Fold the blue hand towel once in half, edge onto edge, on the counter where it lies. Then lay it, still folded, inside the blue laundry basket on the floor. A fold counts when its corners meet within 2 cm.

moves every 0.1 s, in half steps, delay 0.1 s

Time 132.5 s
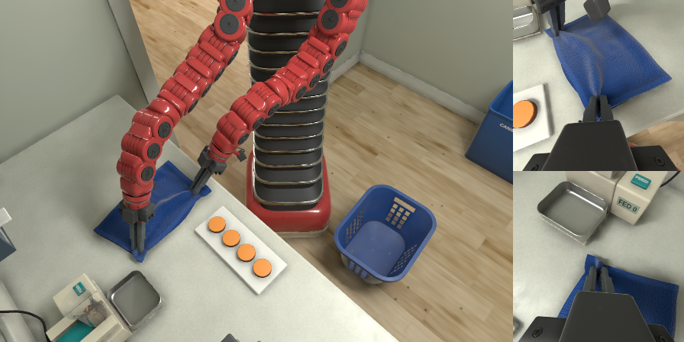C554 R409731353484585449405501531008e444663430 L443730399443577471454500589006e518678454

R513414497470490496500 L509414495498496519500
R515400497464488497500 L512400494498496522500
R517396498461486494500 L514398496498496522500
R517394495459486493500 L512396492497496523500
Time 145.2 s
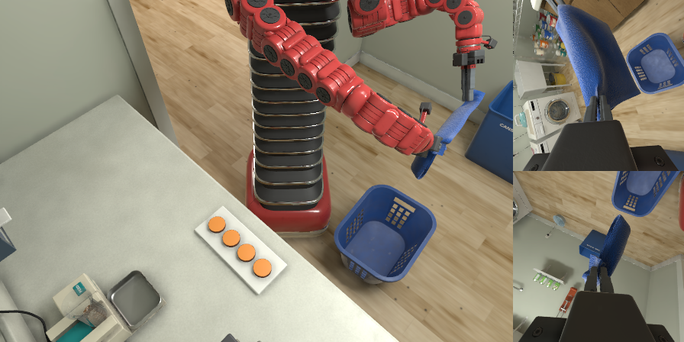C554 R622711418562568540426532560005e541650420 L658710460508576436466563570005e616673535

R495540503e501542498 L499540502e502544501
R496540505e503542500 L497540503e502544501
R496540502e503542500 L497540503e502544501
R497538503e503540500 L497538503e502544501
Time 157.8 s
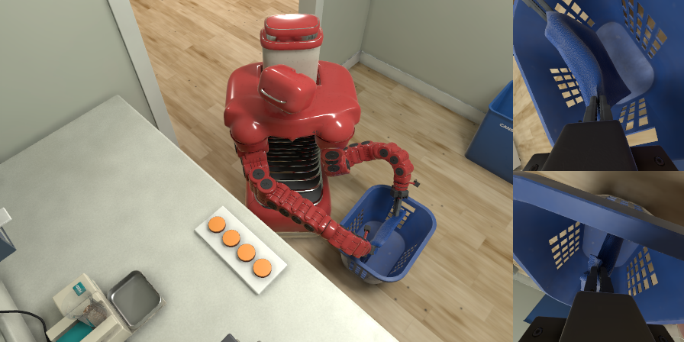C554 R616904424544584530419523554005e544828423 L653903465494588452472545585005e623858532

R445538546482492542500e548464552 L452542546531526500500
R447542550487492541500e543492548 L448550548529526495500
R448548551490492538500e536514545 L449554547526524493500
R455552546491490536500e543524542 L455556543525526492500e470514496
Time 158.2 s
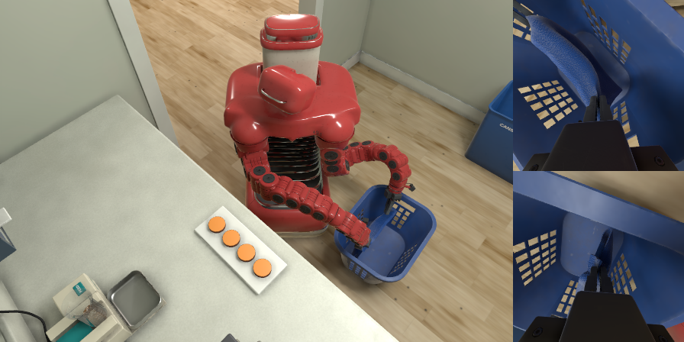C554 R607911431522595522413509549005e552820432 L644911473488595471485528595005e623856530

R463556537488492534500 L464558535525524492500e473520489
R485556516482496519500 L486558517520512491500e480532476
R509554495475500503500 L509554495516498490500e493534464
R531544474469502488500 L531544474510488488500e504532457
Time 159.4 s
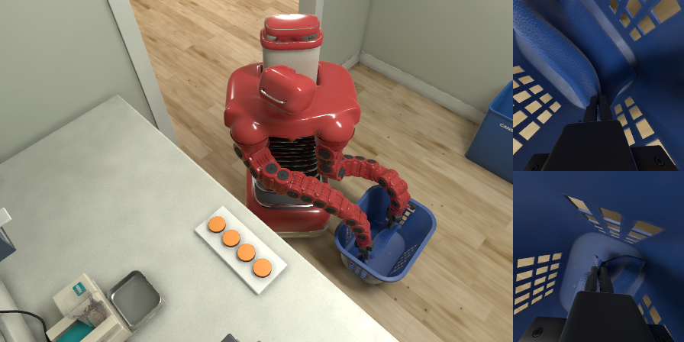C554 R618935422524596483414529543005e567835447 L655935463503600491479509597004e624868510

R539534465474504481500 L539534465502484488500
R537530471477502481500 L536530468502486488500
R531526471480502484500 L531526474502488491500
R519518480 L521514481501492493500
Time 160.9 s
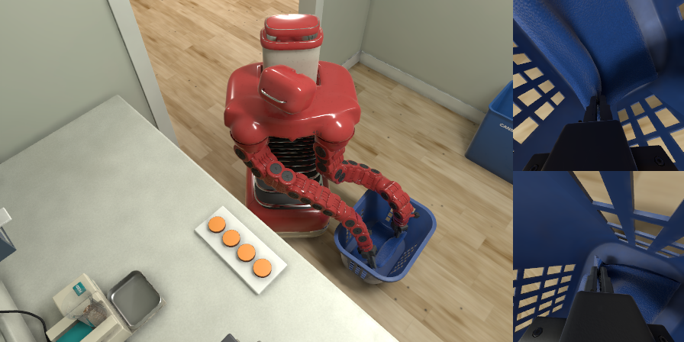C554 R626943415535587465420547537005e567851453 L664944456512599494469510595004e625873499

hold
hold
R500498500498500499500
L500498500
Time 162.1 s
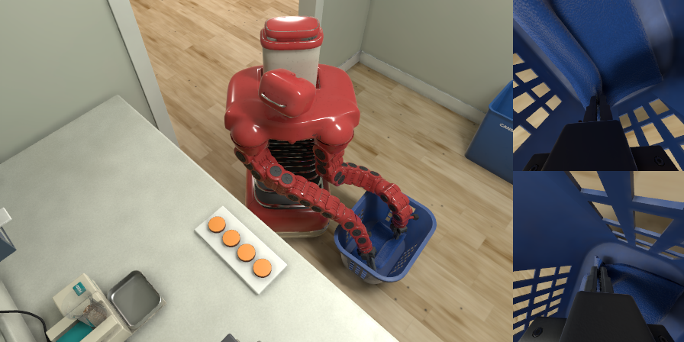C554 R627948415535587465420548537005e567856453 L664948456512599494469510595004e626878499

hold
hold
L500498500
hold
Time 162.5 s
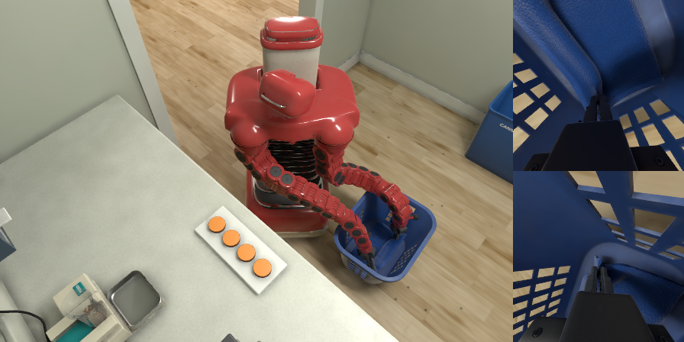C554 R627948415535587465420548537005e567857453 L664948456512599494469510595004e626878499

R499502502503502497500 L500506500504500501500
R499508502507504495500 L497518503509500502500
R496514502509506495500 L496526502513500503500
R496516502512506494500 L495530503516500503500
R496512502509504495500 L495522503513500503500
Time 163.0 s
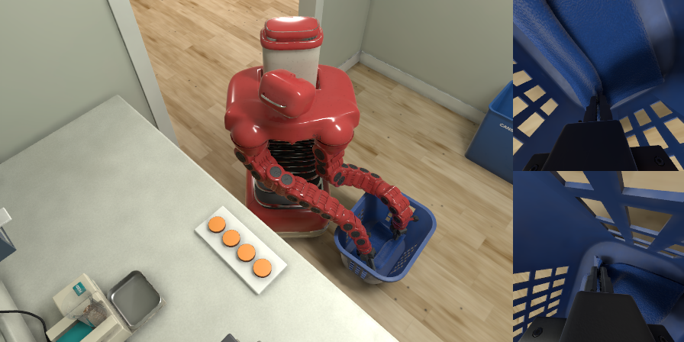C554 R626950415536587467422547540005e566859453 L664951456511599498469506595004e626879496

L497512503
R499500502
hold
hold
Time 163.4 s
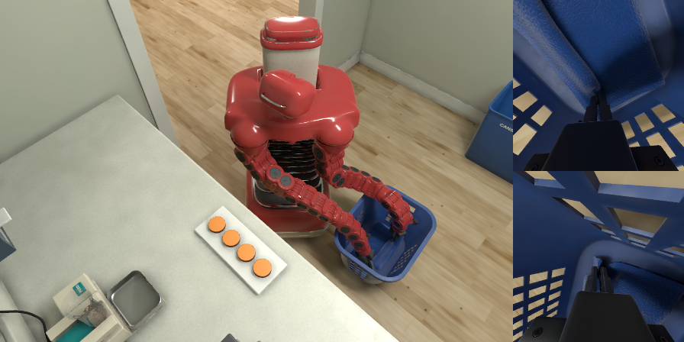C554 R626952415537588470423547544005e564861452 L663954456509600503469500595004e626880492

hold
R503492497 L503492497
R506486492498500499500 L506486492
R510486488497502497500 L510486485
R511488486495502496500 L512492482
R513494487 L511502483
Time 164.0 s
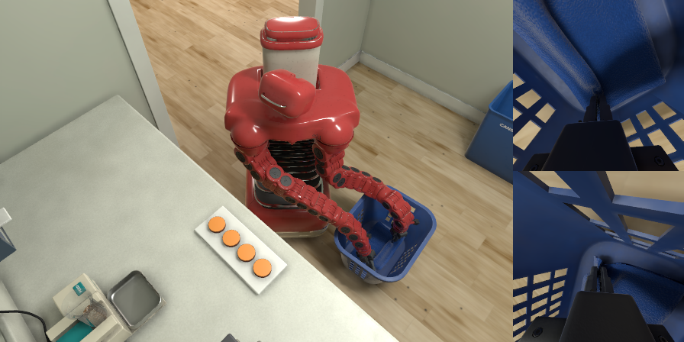C554 R627950414537588470424548544005e564862452 L664953455509600503469500595004e627879490

R509498489497500495500 L510508488
R506498492 L506508492
hold
R503494497498500499500
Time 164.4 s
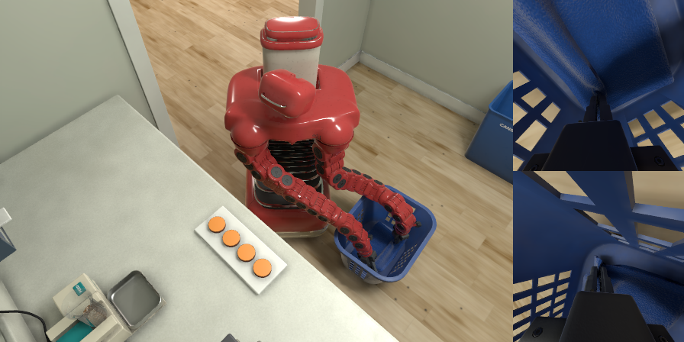C554 R628950412539587468425550543005e564864453 L666954453509600503469500595004e628880487

L501496498
hold
hold
hold
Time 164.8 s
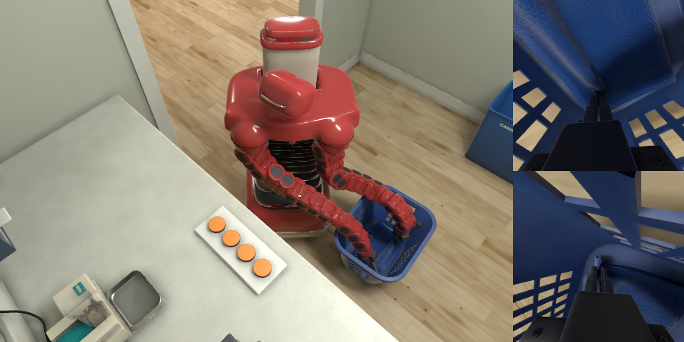C554 R628950412539586468425550543005e564864453 L666954452509600503469500595004e628880487

R492504507
R488506511500500500514 L500498500500500500514
R490506510
hold
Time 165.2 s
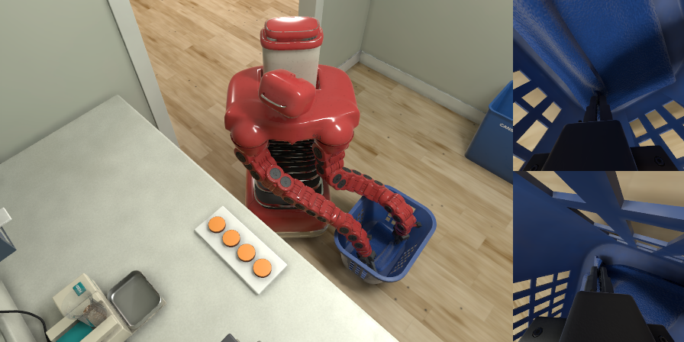C554 R627951413539586468425550543012e563865453 L666955452509600503469500595004e628880487

R497500503
R499498502500500500497 L500496500
hold
R499498502500500500509
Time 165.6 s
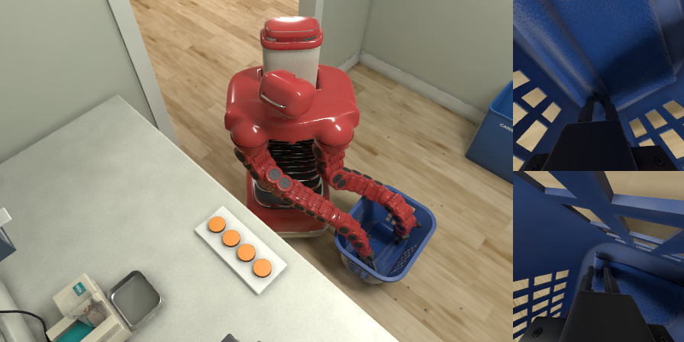C554 R627951413539586468425550543016e562865453 L666955452509600503469500595018e628880487

hold
R499496502500500500518 L500498500500500500516
hold
hold
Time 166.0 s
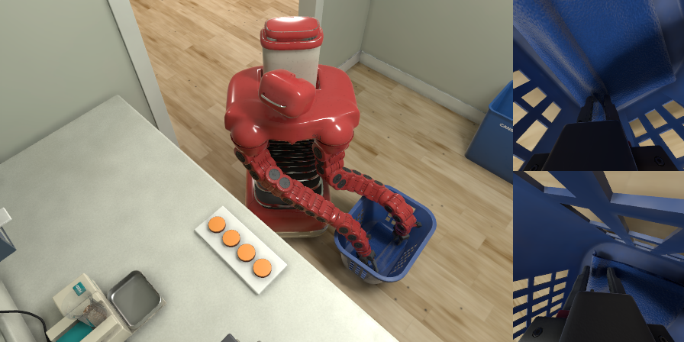C554 R627951413539586468425550543034e562865453 L666955452509600503469500595034e628880487

hold
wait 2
R500496500 L500494500
R500482500 L500480500497500500500
R500464500502500501500e498468483 L500464500496500499500
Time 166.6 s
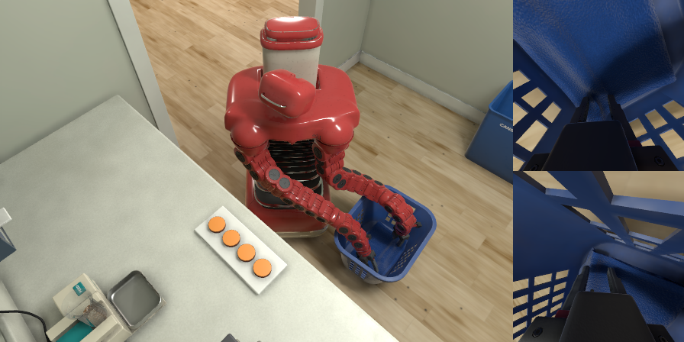C554 R627951413539586468425550543034e562865453 L666954452509600503469500595034e628880487

R500446500502500504500 L500448500493500499500
R499438502503500505500 L499438502490500500500
R497430503504498508500 L495430506486498501500
R492428507505498509500 L491424511483498502500
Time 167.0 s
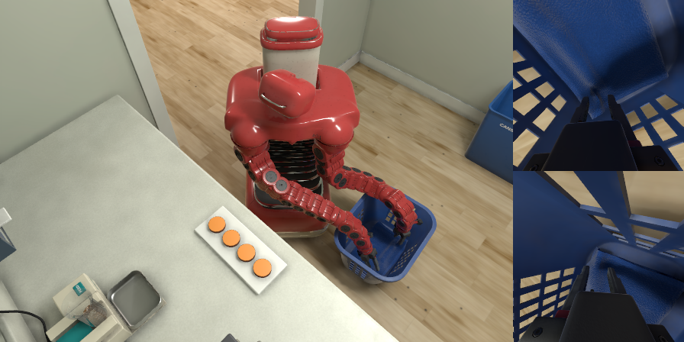C554 R627944413537587469424548543034e561859450 L666947452510599500469503595034e629876491

R487430513507498513500e511416486 L485422519480498502500
R485432516507498513500e509424489 L480422525480498502500
R484444520507498513500e508440493 L476434530483498502500
R485458519e500456500 L477448528486498501500
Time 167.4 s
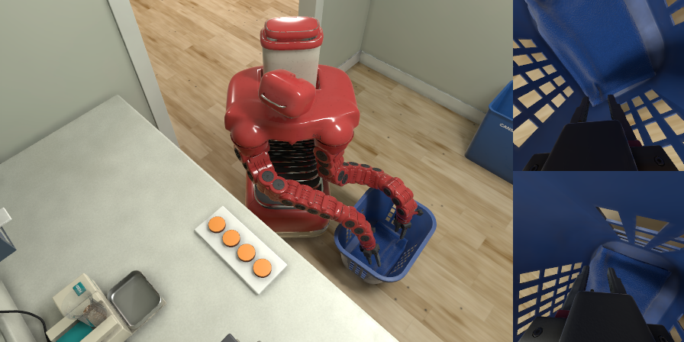C554 R626933415533590472421542544034e562845447 L664934455510599489469514594034e629871502

R490472512503500505500 L484468520
hold
hold
R500498503502500501500 L499498502499500502500
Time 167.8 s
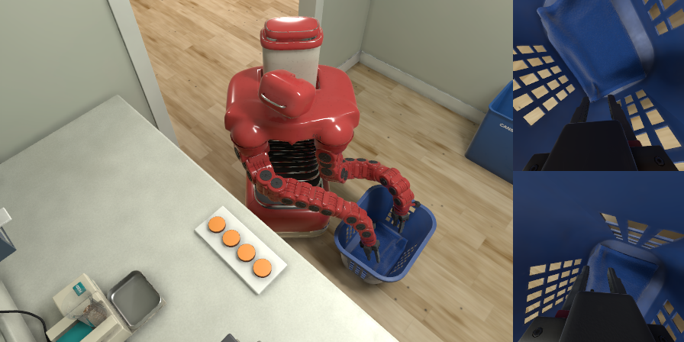C554 R624927417529592474419538544034e562839447 L661927458511598484468519593034e627869509

hold
hold
R504474495500498497500 L505496494497500497500
R509450489498496496500 L512494489494502495500
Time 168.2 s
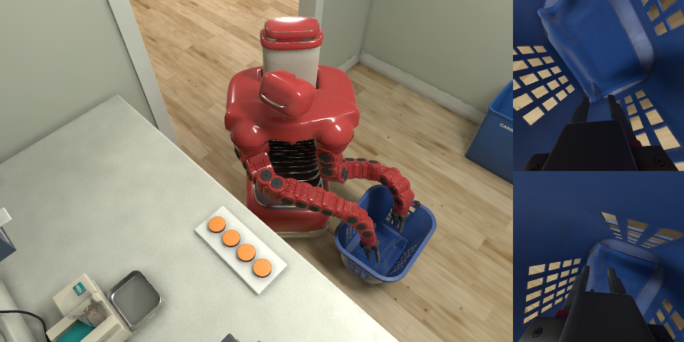C554 R624927418528592474419537544034e562839447 L661927458510598483468519593034e627869510

R515420479496494492500 L518492481488502490500
R519400474496494489500 L523488478484502487500
R520386462496492486500 L527482473483502483500
R520384457496490486500 L532472470480502481500
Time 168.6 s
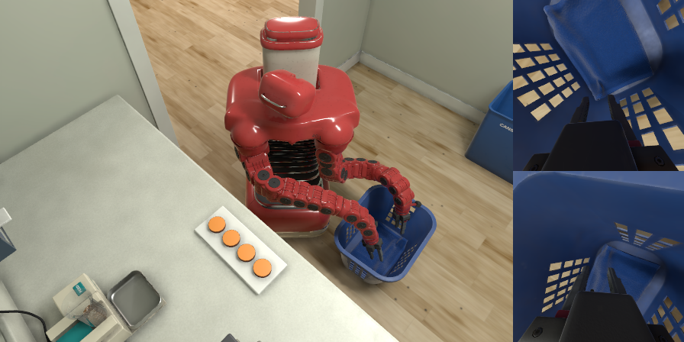C554 R626916415533591474419541541034e560832445 L664927456514596478470526592034e626870511

R519388448497488485500 L534462468476502478500
R516392436495488483500 L536452468473504476500
R516404423494486479500 L538438469470504473500
R513422410493484477500 L538426469469504472500
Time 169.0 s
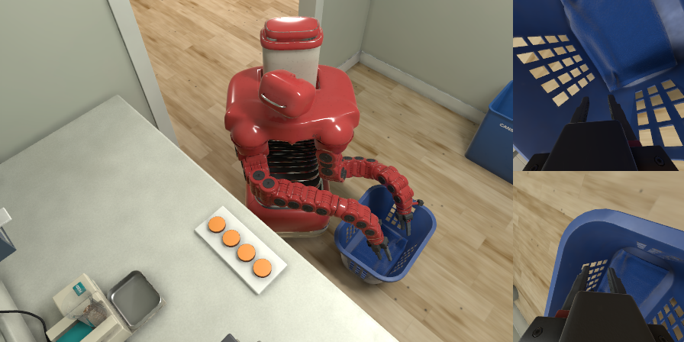C554 R629897406542587474421549536034e554825440 L669921450525591466475540588034e625870513

R509448399494482472500 L539414475475504477500
R503476392494482469500 L541406484483502483500
R494498390494482469500 L540400499
R485516395494484472500 L538400507495500496500
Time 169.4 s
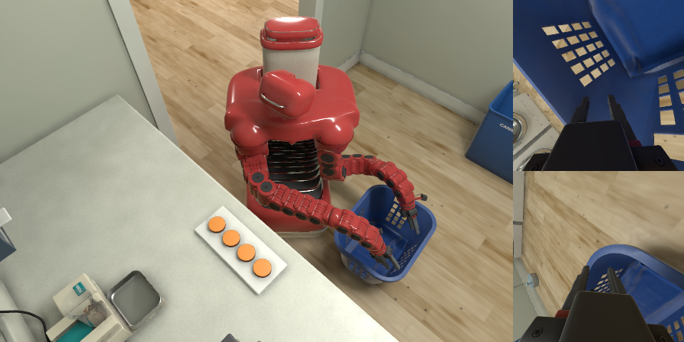C554 R631887390557579476426562526034e548829430 L676908446535581453483555581034e625867517

R482520411495486475500 L531414510
R482520434495490481500 L524434512
R487516462 L512460507
hold
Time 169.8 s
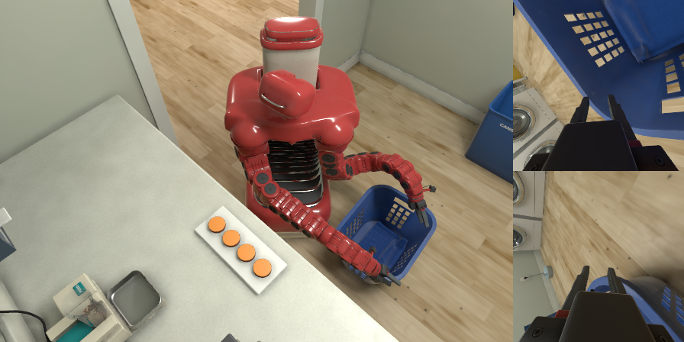C554 R629890374570569480434572518034e543838420 L682893447537579451484557580034e631861517

R499500494
hold
L500498500
R499496502
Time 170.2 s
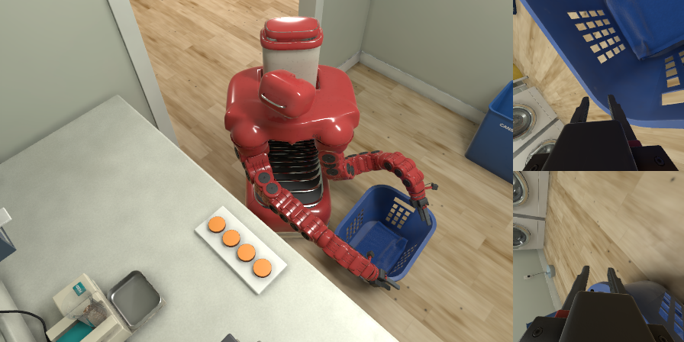C554 R628891372571567480435574517034e543839419 L682891448537579451484557580034e632859517

R498494506507500501500
R494492511516502500500
R492488517524502499500
R489488520531502500500
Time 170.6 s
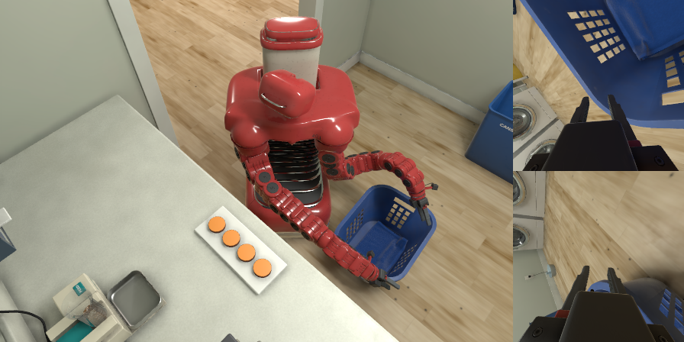C554 R628890373571568483435573522034e543837418 L683891448537579451484557580034e632859517

R491488518530502498500
R495486516524502499500
R496488512516502500500
hold
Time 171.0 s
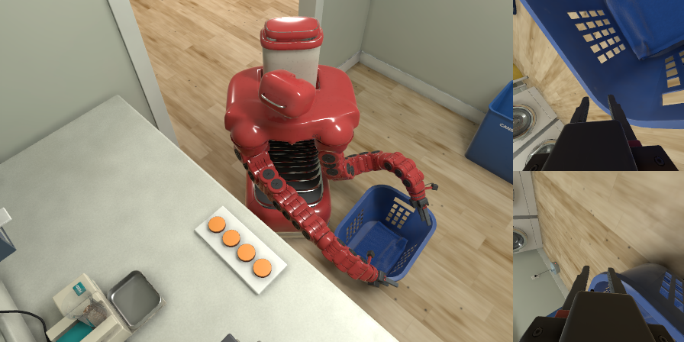C554 R627889375572569494436569534034e544832415 L682891447537579451484557580034e632859517

hold
hold
hold
R499496502
L497496497500500500497
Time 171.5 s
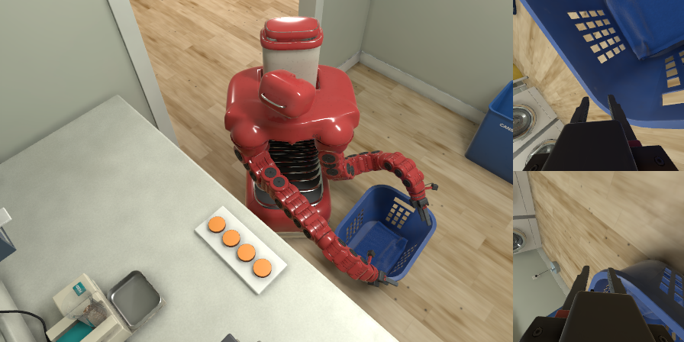C554 R627889376571570495436568536034e545831416 L683891447537579451484557580034e632859517

L486498486502498504500
L468500469504496511500e510486472
R499498502e496504499 L446504449508494519496e515468453
Re494504501 L430508433511492527491e521464432
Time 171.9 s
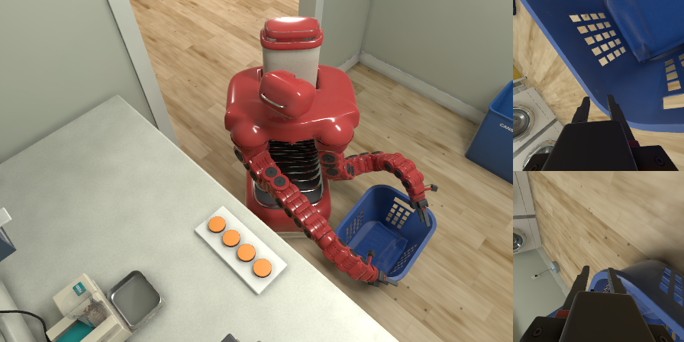C554 R627889376571570495436568536034e545830416 L680891445535580452482556581031e633859515

L421512423513492531500e524466414
Re499502502 L415518421516490534495e519476400
R499496502 L415522421518490535500e515488389
Re496502499 L411528423518488535495e507496387
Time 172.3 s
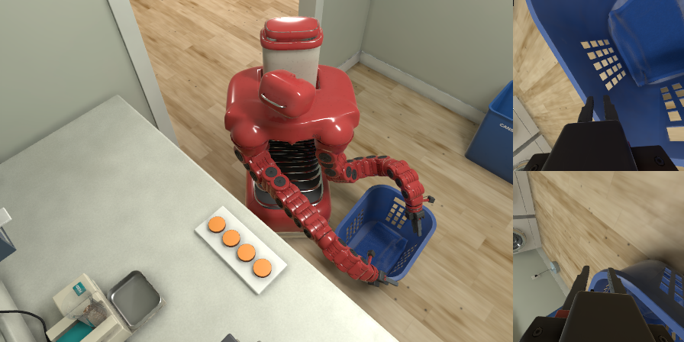C554 R627889376571570495436568536034e545831416 L668894433523589460469546583017e636853502

L411534425518488538500e502504386
L415542431518488538496e494510393
L419544435518488538500e492512396
Re494504501 L424546441518488538493e487510402
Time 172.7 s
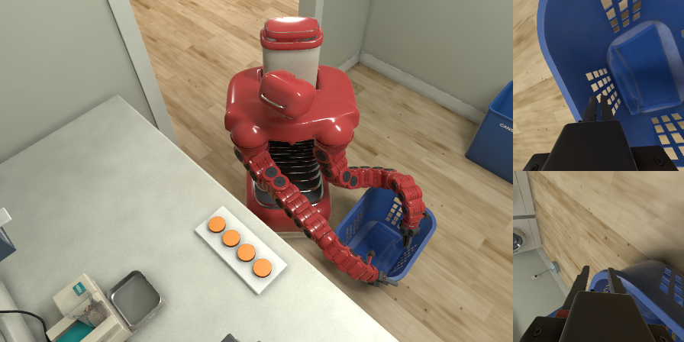C554 R627889376571570495436568536034e545830416 L653900420504595470455528584007e638853483

L429546448518488538500e482510408
L437548451518486535500e478512416
L443556456510480523500
L449568461502472510500
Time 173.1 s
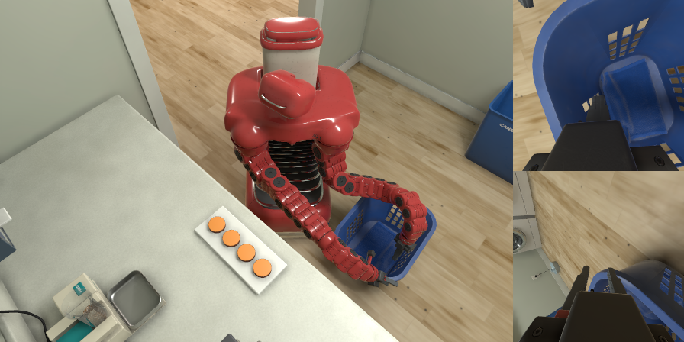C554 R627889376571570495436568536034e545831416 L640909410483597480444507583000e635855467

L453578469496468499500
L457582480493468492500
L462582487490472490500
L464580494490474490500
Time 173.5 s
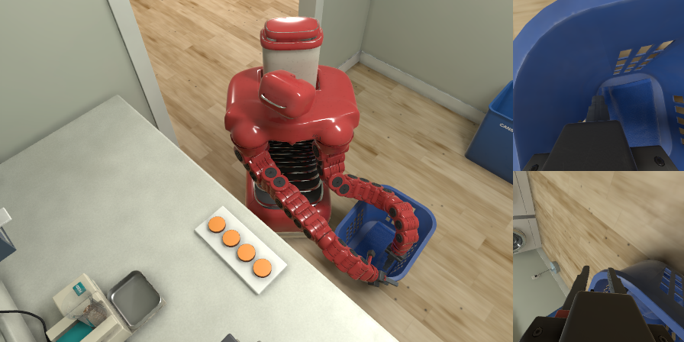C554 R627889376571570495436568536034e545831416 L632922404483596478431504572000e629864465

L468578498492476491500
L472576503492478491500
L477564502492480494500
L482552506492484494500
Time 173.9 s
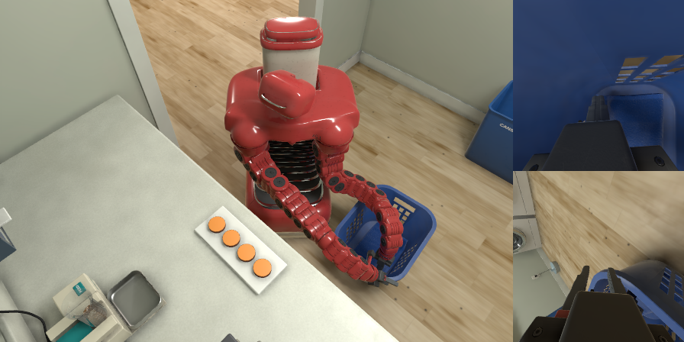C554 R627889376571570495436568536034e545831416 L626937403492596473421510561000e623872470

L489530504
L495514503
hold
hold
